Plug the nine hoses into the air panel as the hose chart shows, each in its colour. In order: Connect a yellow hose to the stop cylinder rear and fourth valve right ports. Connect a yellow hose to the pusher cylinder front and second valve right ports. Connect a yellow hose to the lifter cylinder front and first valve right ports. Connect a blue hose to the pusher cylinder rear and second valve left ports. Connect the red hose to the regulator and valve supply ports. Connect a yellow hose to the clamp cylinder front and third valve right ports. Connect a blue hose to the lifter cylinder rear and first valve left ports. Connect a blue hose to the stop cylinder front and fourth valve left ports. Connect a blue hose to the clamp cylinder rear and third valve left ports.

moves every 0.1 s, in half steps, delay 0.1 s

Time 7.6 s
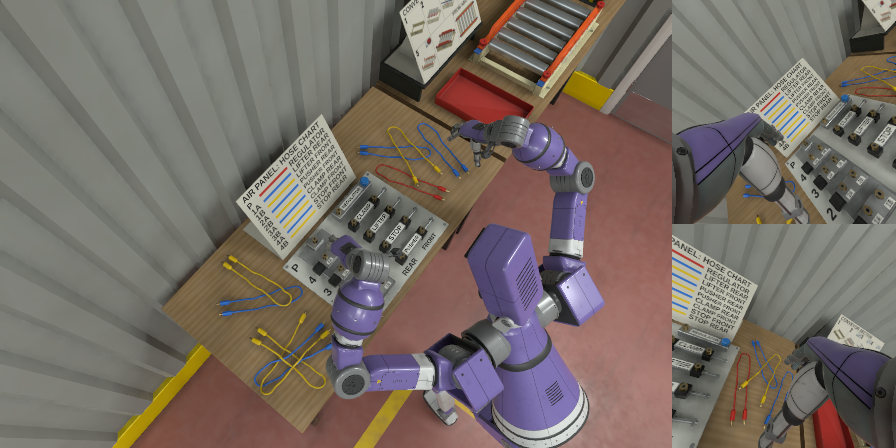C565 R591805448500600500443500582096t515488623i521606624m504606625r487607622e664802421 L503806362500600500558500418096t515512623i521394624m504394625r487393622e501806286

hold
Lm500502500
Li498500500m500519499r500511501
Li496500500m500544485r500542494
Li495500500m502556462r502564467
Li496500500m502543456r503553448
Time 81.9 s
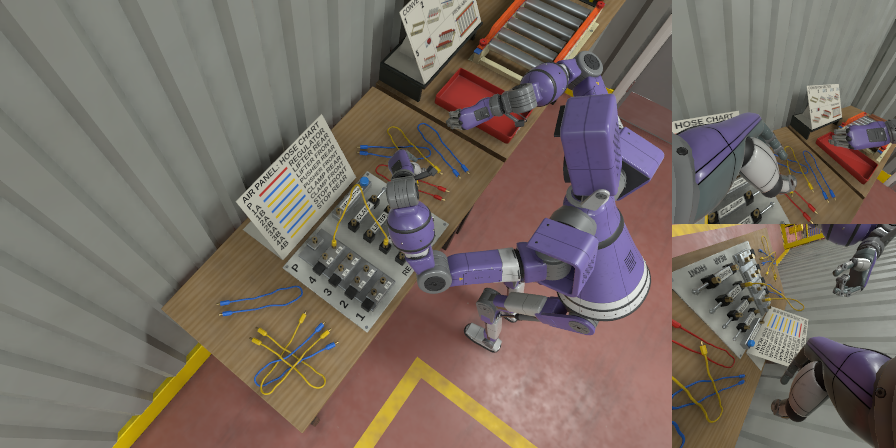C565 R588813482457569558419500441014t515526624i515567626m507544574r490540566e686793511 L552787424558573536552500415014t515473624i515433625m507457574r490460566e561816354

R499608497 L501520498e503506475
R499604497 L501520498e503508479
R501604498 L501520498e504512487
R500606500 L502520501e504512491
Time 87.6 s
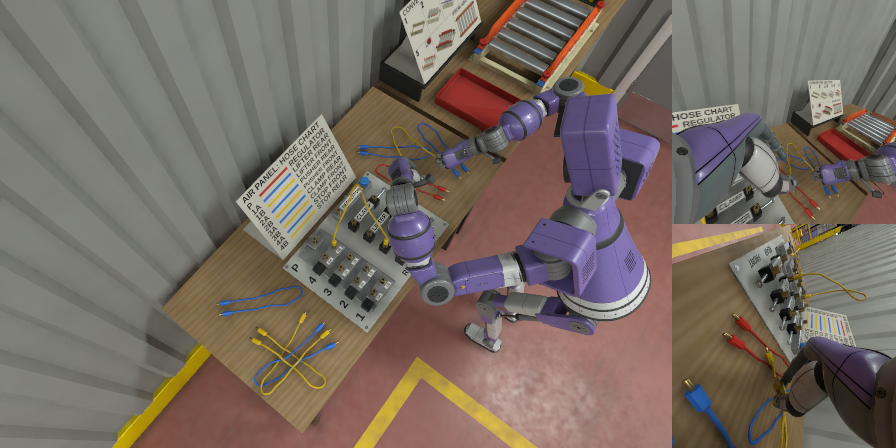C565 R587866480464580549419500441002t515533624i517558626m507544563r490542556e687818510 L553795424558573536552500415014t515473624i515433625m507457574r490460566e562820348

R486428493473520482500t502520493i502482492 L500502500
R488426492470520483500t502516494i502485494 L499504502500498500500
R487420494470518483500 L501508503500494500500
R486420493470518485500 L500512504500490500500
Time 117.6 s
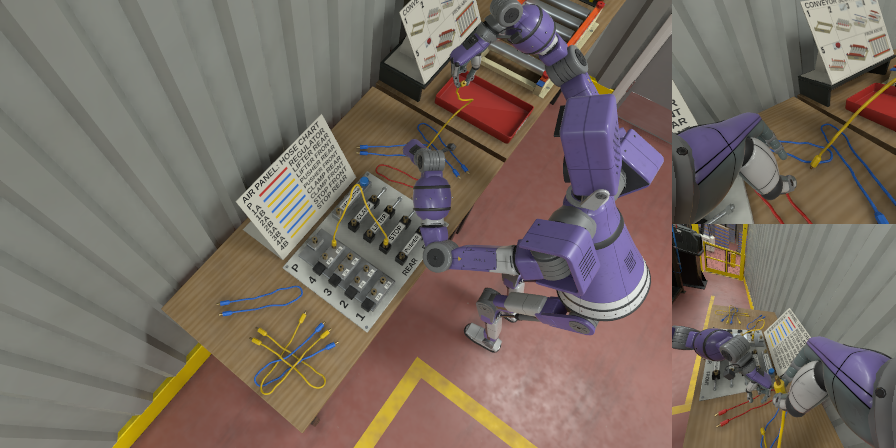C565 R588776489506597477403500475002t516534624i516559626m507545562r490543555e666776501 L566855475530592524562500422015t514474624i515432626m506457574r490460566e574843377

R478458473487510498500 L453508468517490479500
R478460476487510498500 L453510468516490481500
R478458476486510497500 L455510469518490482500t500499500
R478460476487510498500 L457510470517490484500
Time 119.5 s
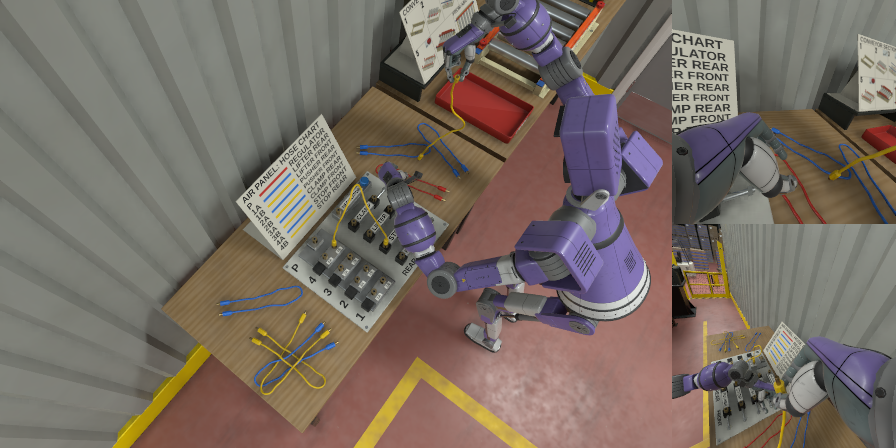C565 R579759478505591458401500489002t516534624i516559626m507545562r490543555e655764488 L549859464547573550572501431016t515474624i515431626m506457574r490460566e577850361

L528532534508500506500
L535538542512500508500
L540544546513500509500
L540546546513498509500
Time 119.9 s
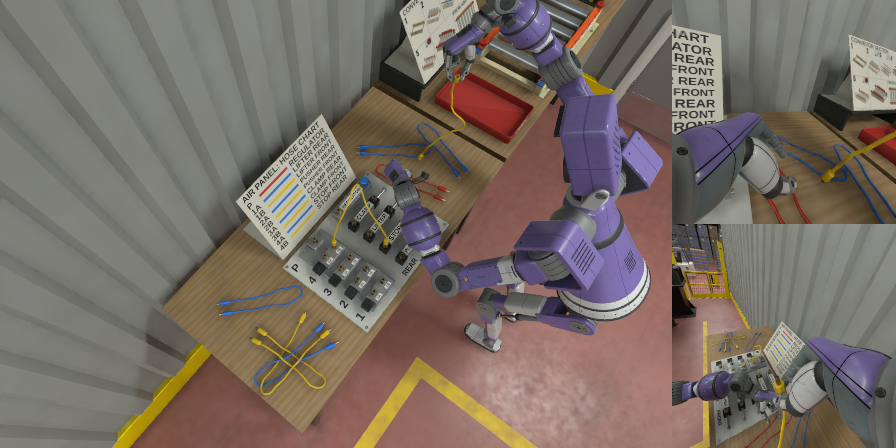C565 R579759478505591458401500489002t516534624i516559626m507545562r490543555e655764488 L555865472543572555572509431018t515476624i515429626m506457574r490460566e581855363

L538544545512498508500
L537542543510500507500
L532534540508500506500
L530526535506500505500
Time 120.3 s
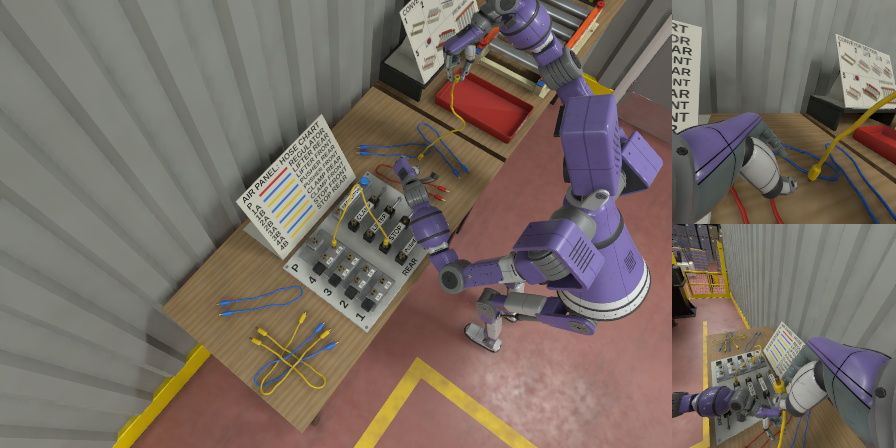C565 R579759478505591458401500489002t516534624i516559626m507545562r490543555e655764488 L563874481539569560571519432018t515476624i515429626m506457574r490460566e589862367

L526520528
L522512527
L521510526
L520508523
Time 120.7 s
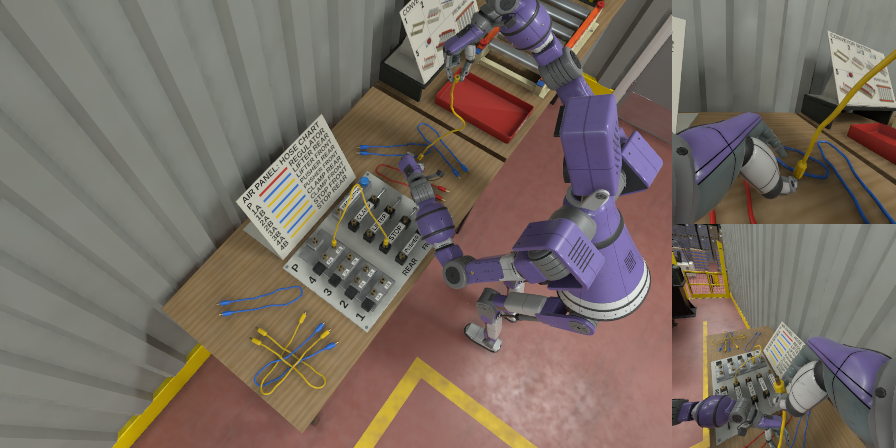C565 R579759478505591458401500489002t516534624i516559626m507545562r490543555e655764488 L568878488538569562571521433018t515476624i515429626m506457574r490460566e593864372

L517506520
L513504515
L506504510
hold
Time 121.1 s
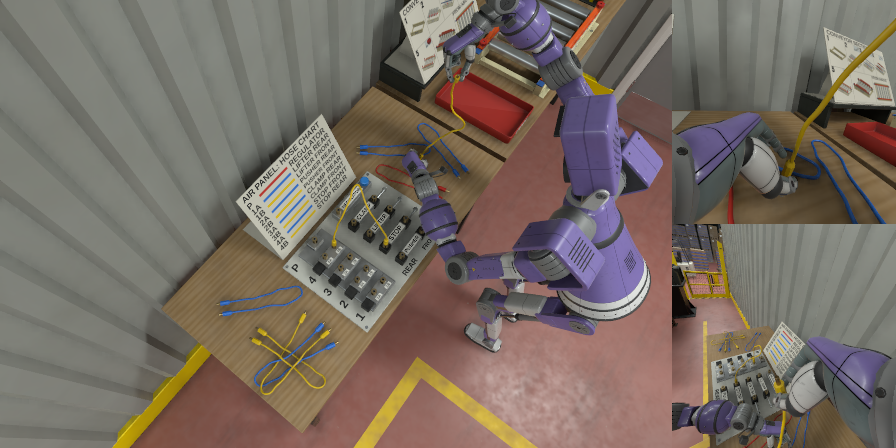C565 R579759478505591458401500489002t516534624i516559626m507545562r490543555e655764488 L571879491538569562571521433018t515476624i515429626m506457574r490460566e595865376

hold
Rt500516495i503485495
hold
hold
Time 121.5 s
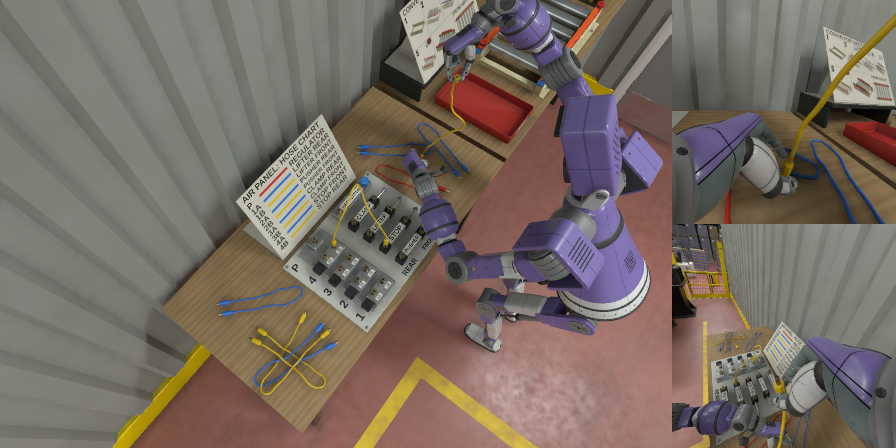C565 R579759478505591458401500489002t515534624i516559626m507545562r490543555e655764488 L572879492538569562571521433018t515476624i515429626m506457574r490460566e596865376

hold
hold
hold
hold
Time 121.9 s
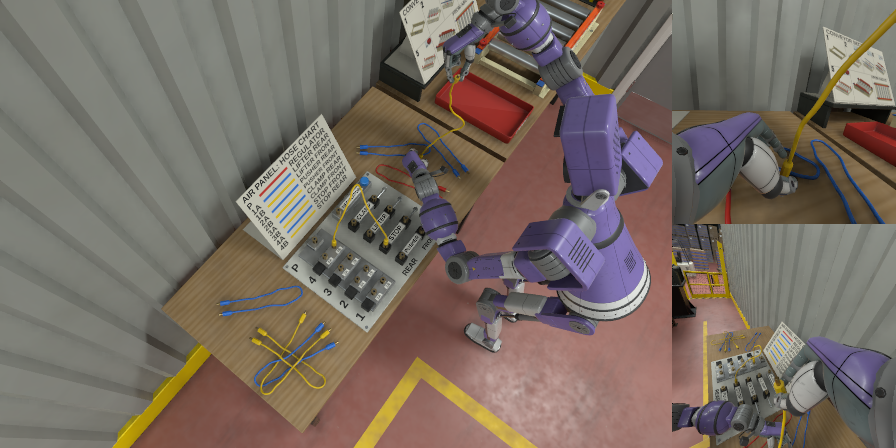C565 R579759478505591458401500489002t515535624i517559626m507545562r490543555e655764488 L572879492538569562571521433018t515476624i515429626m506457574r490460566e596865376

hold
hold
Rt502515495 L502500501500498504500t500495500i500505500
L502502501501498507500
L502502501500500504500t500495500i500505500
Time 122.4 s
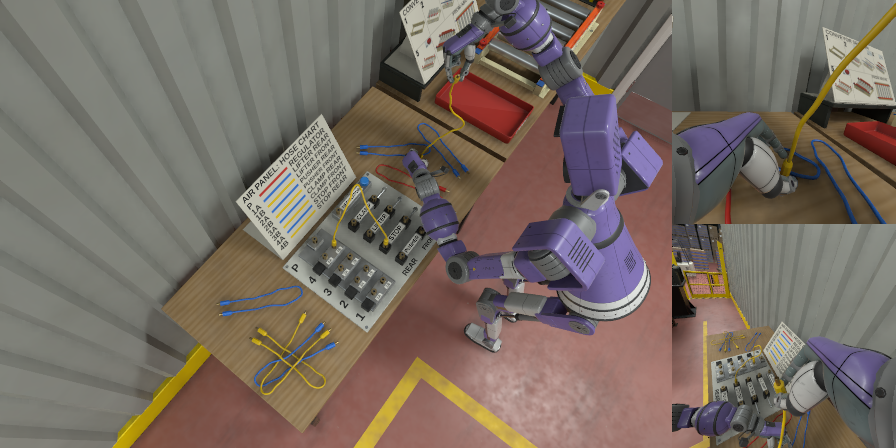C565 R579759478505591458401500489002t515535624i517559626m507545562r490543555e655764488 L572879492536570562571523433015t515474624i515431626m506457574r490460566e596865376

L500500500499500502500t500496500i500506500
Lt500496500i500505500
L500500500i500506500
Rt503515495 Lt500496500i501506500
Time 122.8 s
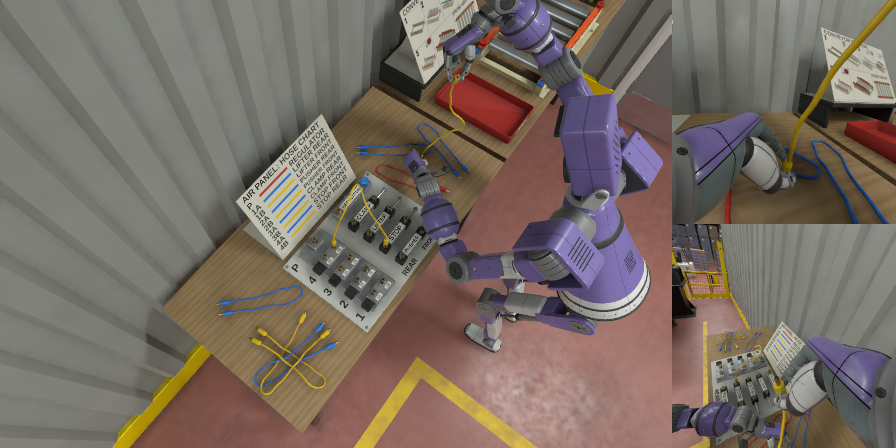C565 R579759478505591458401500489002t515535624i517559626m507545562r490543555e655764488 L572880492535570562571523433007t515469624i515437626m506457574r490460566e597865376

Lt500496500i501506500
Lt500499500i501502500
Lt501490497i502511496m500500498r500500499
Lt502480493i504521491m500500497r500500497
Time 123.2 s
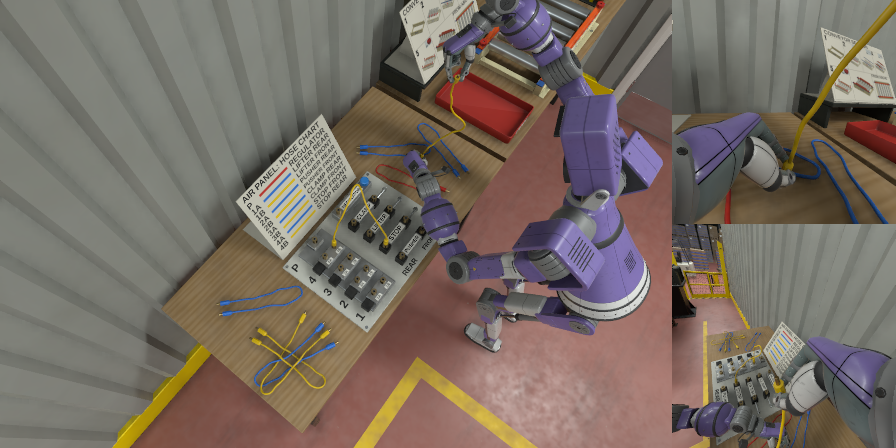C565 R579759478505591458401500489002t516535624i517559626m507545562r490543555e655764488 L572880492535570562571523433004t515468625i516440627m506457574r490460566e597865376

Lt503473489i505527487
Lm500500497r500500497
Lt505474489i502527487m500500497r500500497
Lt507474489i505526488m500500497
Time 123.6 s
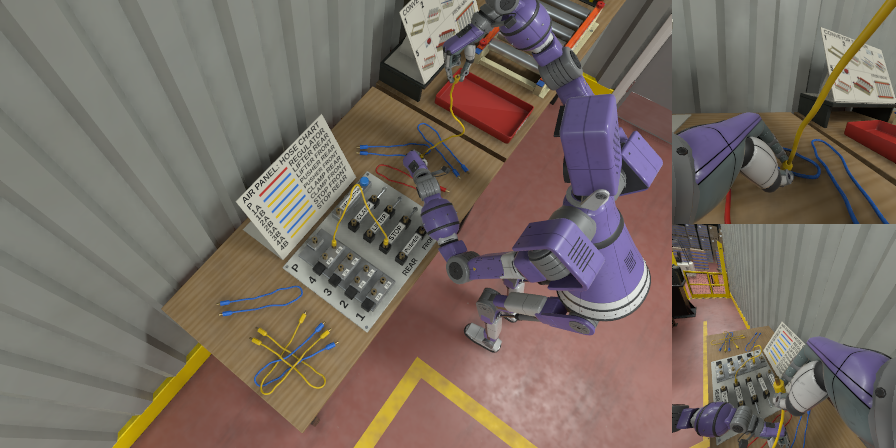C565 R579759478505591458401500489002t516535624i517559626m507545562r490543555e655764488 L572880492535570562571523433001t513466624i516442625m506456571r490460562e597865376

Lm500500497r500500497
hold
Lm500500497r500499497
hold
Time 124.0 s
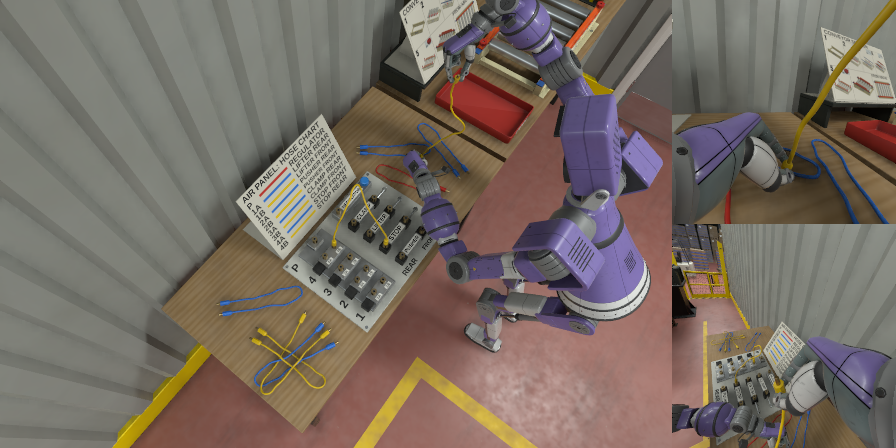C565 R579759478505591458401500489002t516535624i517559626m507545562r490543555e655764488 L572880492535570562571523433001t514465624i516442626m507456568r490460559e597865376

Lm500500497r500499498
hold
Lm500499497r500499499
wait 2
Lt506475489r500499499
hold
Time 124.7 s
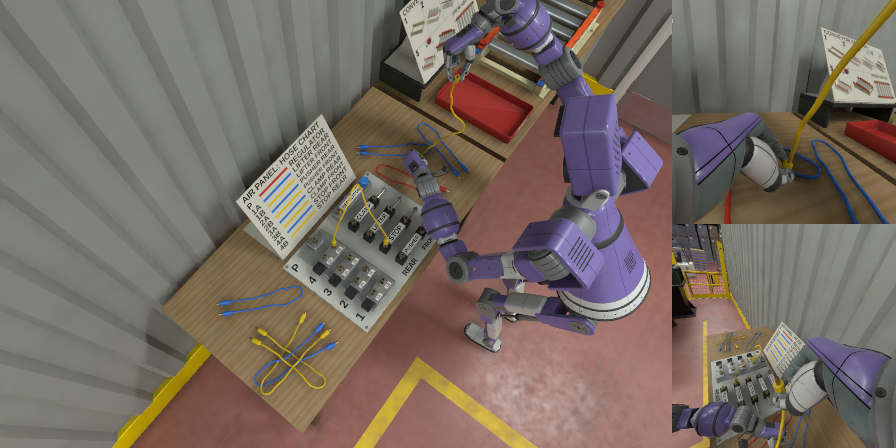C565 R579759478505591458401500489002t516535624i517559626m507545562r490543555e655764488 L572880492535570562571523433002t514465624i516442626m507455563r490458556e597865376

Rt503516494 L500498500499500497500
R501502503 L500496500496500496500
R501506503502498501500 L497492501492500489500
R503508504 L496488503486500484500
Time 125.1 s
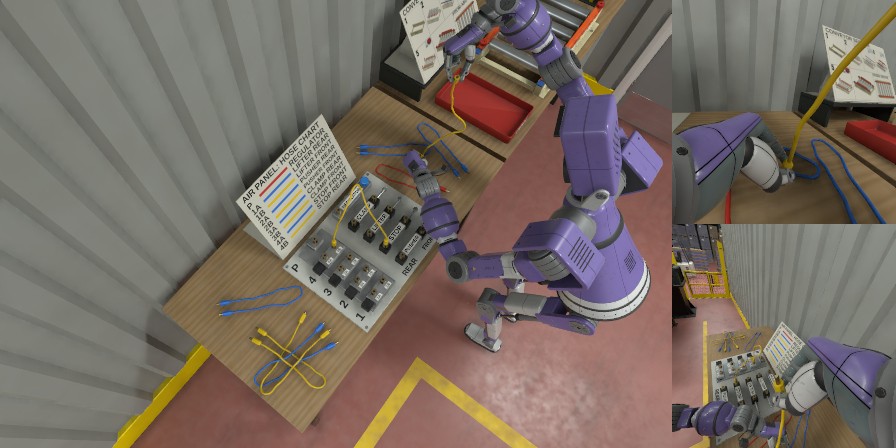C565 R579759478505591458401500489002t517535624i517559626m507545562r490543555e655764488 L572879492537571561571520433002t515465624i516442626m507455563r490457556e596865376

R505512507504496500500 L496480503485500481500
R507520512506496501500 L499468502485500481500e467470517
R508528515510494503500 L500460500486502488500e463466511
R512532517511492501500 L497454496488504496500e468470511
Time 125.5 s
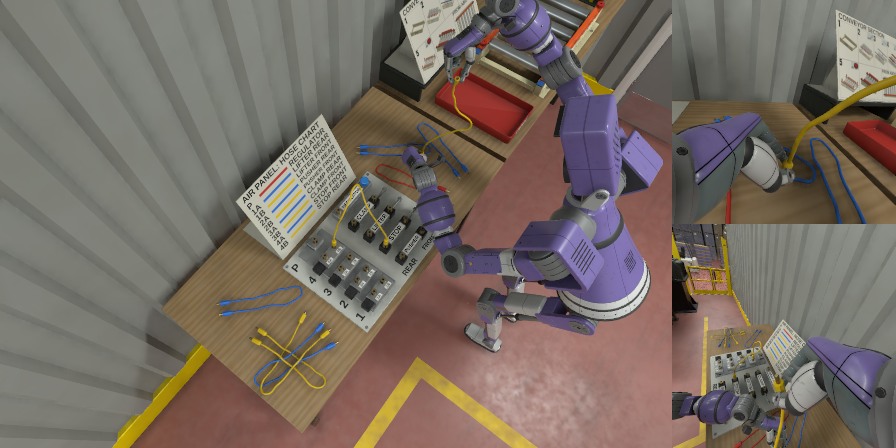C565 R580763480505592462401500486002t518535624i517559626m507545562r490543555e656766491 L572874492546571553573504432002t515465624i516442626m507455563r490457556e592861380

R513536520513492502500e520516523 L495452491488506505500
R513538520513492502500t501514495 L494456486485508513500
R513538520512490504500 L492456480481510520500
R513538520512490504500 L489462477477512524500
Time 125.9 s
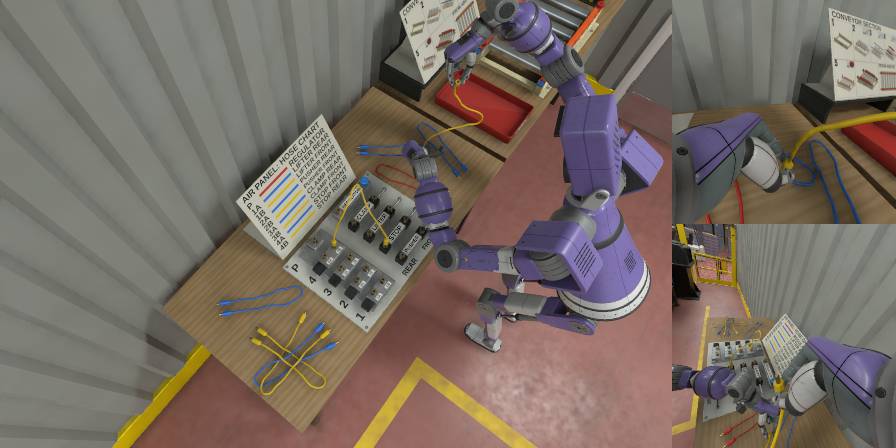C565 R583771485506595471402500480002t518535624i517559626m507545562r490543555e660770496 L571865490544578544570501428002t515465624i516442626m507455563r490457556e586855382

R513538520512492504500 L487464476476514526500
R514536521513492502500 L488466474476514526500
R514538522513492502500 L488464474477516529500
R513536520512492504500 L490466475477514529500
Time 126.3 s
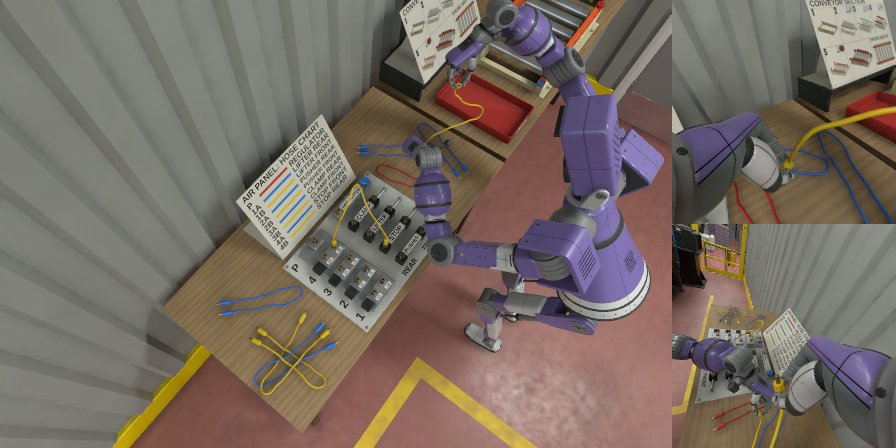C565 R586779489505598480403500474002t518535624i517559626m507545562r490543555e664775500 L568858483531592526563501422002t515465624i516442626m507455563r490457556e579846384

R513538520512490504500 L490466475477514529500
R513536520512490504500 L491468473480514528500
R513538520512492504500 L491468473481514529500
R513538520511492505500e530520517 L491468473480514531500
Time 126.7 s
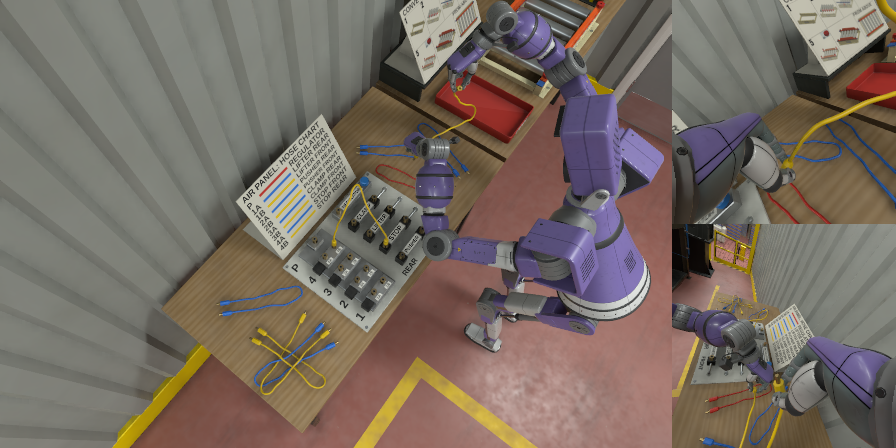C565 R588787494504599489405500468002t518535624i517559626m507545562r490543555e668780504 L565851477512599509554501416002t516465624i516442626m507455563r490457556e574838385

R514540521511492505500 L491468473480514531500e475454497
R514536521513492504500 L491468473482514531500e475454492
R513538520512492504500 L491470473482514531500
R513536520511490505500t500514495i502483494 L491468473484514532500
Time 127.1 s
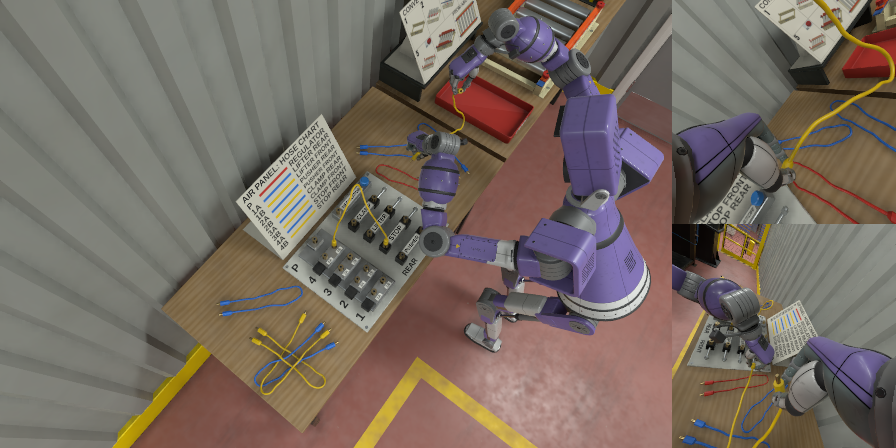C565 R591795498501600498407500462002t518535624i517559626m507545562r490543555e674785507 L562845471489599496545501411002t517465624i516442626m507455563r490457556e569830384

R513538520511490505500 L491470473484514532500
R513538520511492505500 L491472473487514531500
R514538518511492505500 L492472471487514531500
R514538518511492505500 L492472471486514533500
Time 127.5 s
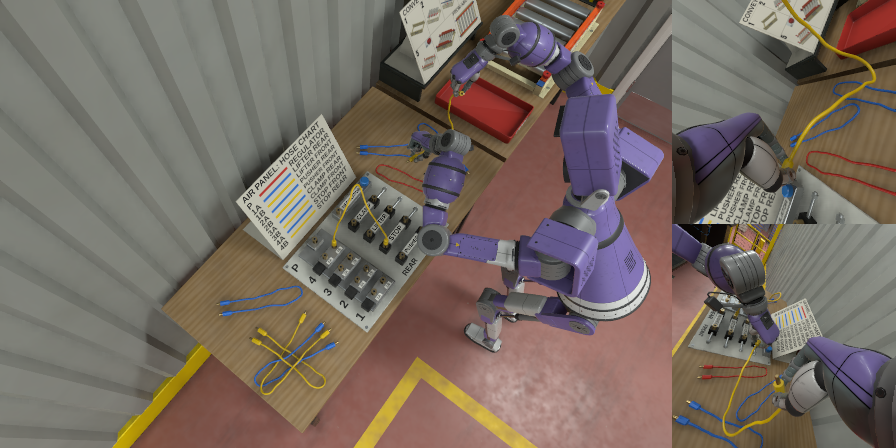C565 R594803503497600506410499456002t517534624i517559626m507545562r490543555e679790510 L559838465465593488535501406002t517465624i516442626m507455563r490457556e566824382

R514538521513492506500 L490470471488514534500
R514538521513492506500 L492472471490514533500
R513540515511490505500 L493470474490514533500
R510542507510490507500e529520505 L494470481491514536500
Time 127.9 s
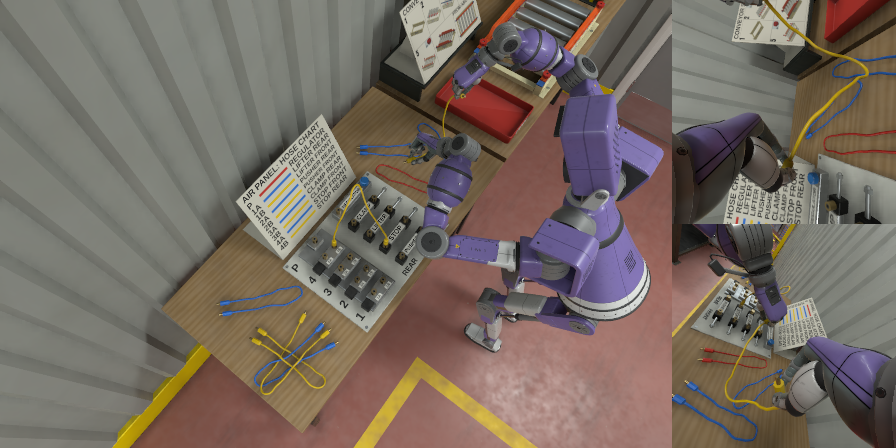C565 R596811507492599514413500451002t517534624i517559626m507545562r490543555e685795511 L556832459441580486525501403002t517465624i516442626m507455563r490457556e564820378

R507544495512488508500e531518504 L497468492491514536500
R506548483513486509500 L501466503492514534500
R503554472515486510500 L504464511495514533500t501475490
R501554467514486512500 L506462519497516534500
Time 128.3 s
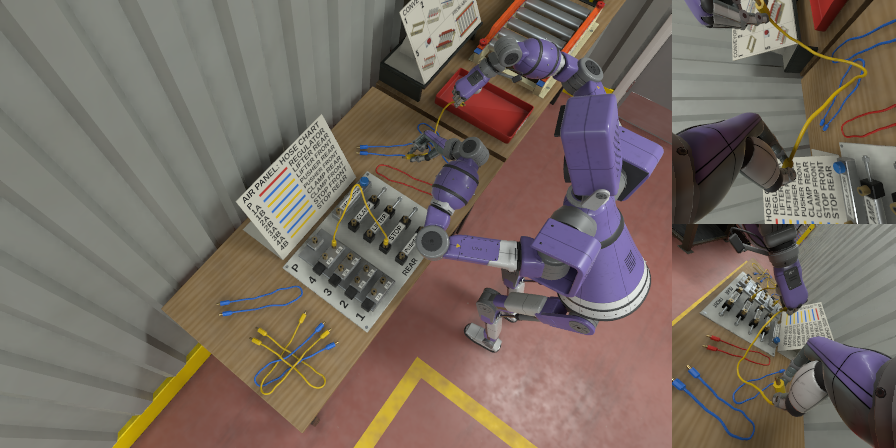C565 R597821506484596522418500443002t517534624i517559626m507545562r490543555e691800512 L555824458422561489514500401002t518465624i516442626m507455563r490457556e563815376

R501554462513484511500 L505460521496516536500
R501554462513484511500 L505462521497516537500
R499554462513484513500 L506462519498516535500
R499554462513484513500 L506462519499516533500
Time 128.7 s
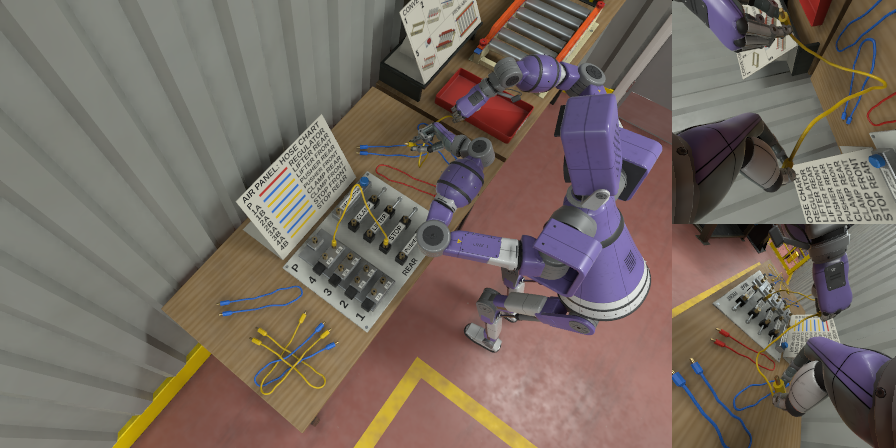C565 R597832498474592529425500434002t517534624i517559626m507545562r490543555e695806512 L556815462408539498503500400002t517465624i516442626m507455563r490457556e562811378

R501556462512484512500 L506462519501516534500
R501554462512484512500e519520498 L504464520503516535500
R501556462512484512500 L504464520503516535500
R501554462512484512500 L504464520503516535500
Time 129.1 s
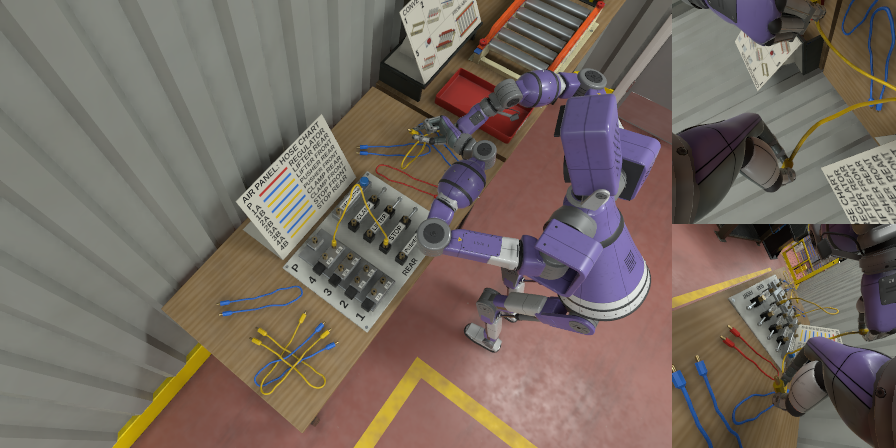C565 R596844490462586534433500425002t517534624i517559626m507545562r490543555e699811512 L557806467401514509491501400002t517465624i516442626m507455563r490457556e562808378

R499556462511484514500 L504462520505516536500
R500556464510484516500 L502462519507516535500
R500556464510484516500 L502462519507516535500
R500554464509486513500 L502464519508516533500
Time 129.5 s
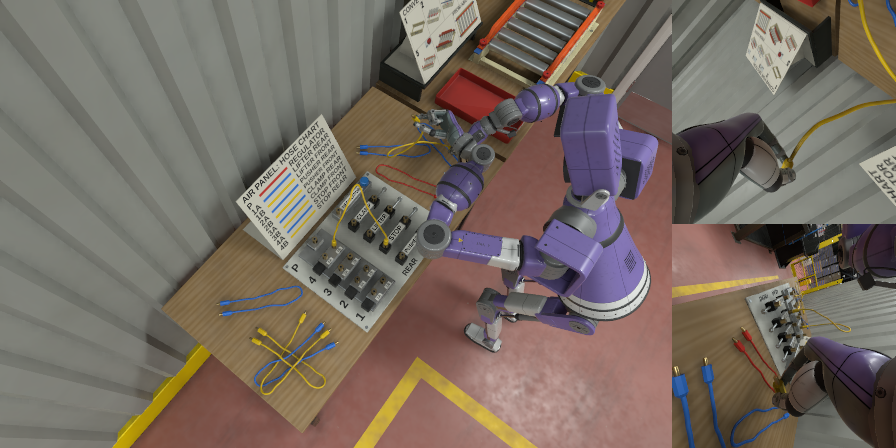C565 R596855483449578535442499418002t517534624i517559626m507545562r490543555e702817511 L557797471403488520480501402002t517465624i516442626m507455563r490457556e561807376

R501540471508488511500 L501472516505512525500
R500520487 L501488507503506513500
hold
R500500500 Lt500475489i505527487
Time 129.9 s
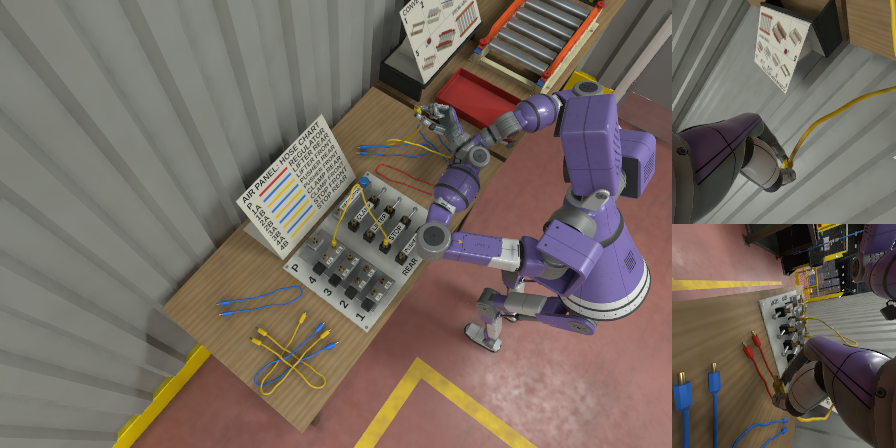C565 R595862478442573535448500415002t517534624i517559626m507545562r490543555e703822509 L558791474407473526473500404002t517465624i516442626m507455563r490457556e561806374

hold
hold
hold
R499522493503496504500 L501486507503504513500
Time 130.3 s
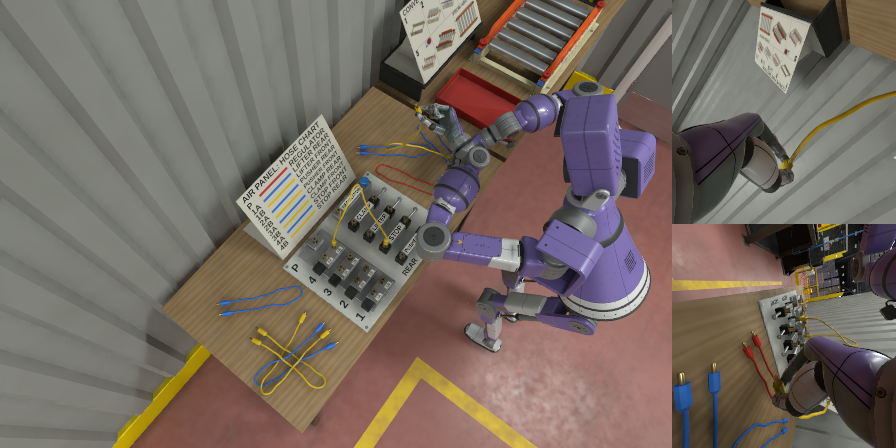C565 R596862478442573535448500415002t517534624i517559626m507545562r490543555e703822509 L558792474407473526473501404001t513465624i517442626m507455563r490457556e561807374

R497546483504494506500 L501472516506508523500t505475490
R495558484503494508500t502517494i501482493 L504468520507506526500
R492552494504496506500t502515495i501484494 L508470520507504526500
R490552502 L513470520506502523500
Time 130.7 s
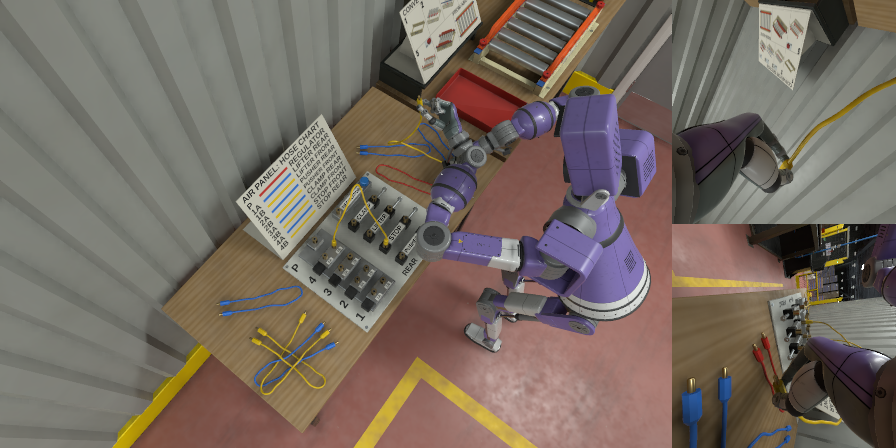C565 R594871476438570535451499413002t517534624i516559626m507545562r490543555e703827508 L559786477413459528469500405001t513465623i517442626m507455563r490457556e561806374

R488554505 L514472518507502521500t506475490e503490517
R488548507t501515495 L510474516506502519500
R491540505 L509480513505500516500
R494528504 L506484510504500511500
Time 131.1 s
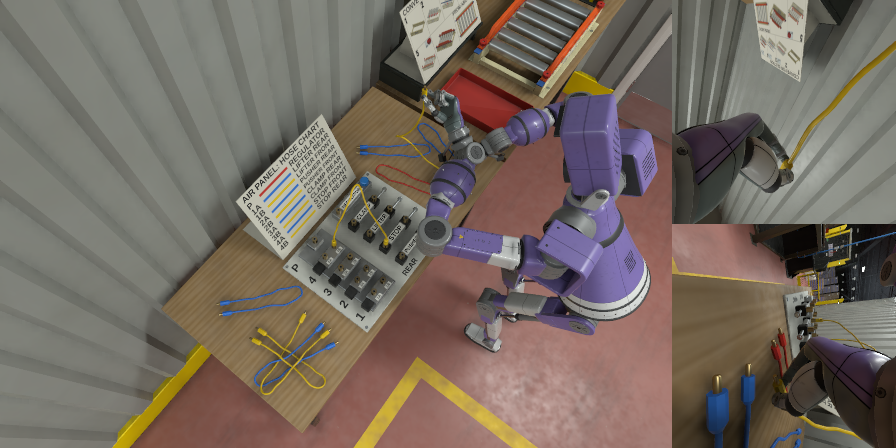C565 R592881477437570535452500412002t517534624i516559626m507545562r490543555e701832506 L561780481421445527468500405001t514465624i517442626m507455563r490457556e561805377

R496518503 L505490507501500507500
R497508501 Lt506475489
hold
hold
